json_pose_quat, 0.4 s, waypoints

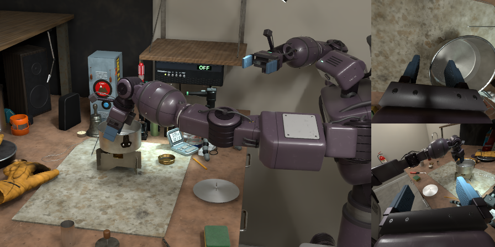R 450 -215 354, 54 84 -7, 84 -54 -1, 94. L 907 89 173, 37 -1 -93, -3 -100 0, 56. Camera 456 1492 805, 13 -92 -38, -99 -16 3
{"right": {"position": [0.450, -0.215, 0.354], "rotation": [0.331, -0.644, -0.346, -0.596], "gripper": 0.094}, "left": {"position": [0.907, 0.089, 0.173], "rotation": [0.002, 0.982, -0.013, 0.189], "gripper": 0.056}}

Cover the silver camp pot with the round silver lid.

{"right": {"position": [0.449, -0.215, 0.355]}, "left": {"position": [0.865, 0.091, 0.223], "rotation": [0.001, 0.981, -0.007, 0.193]}}
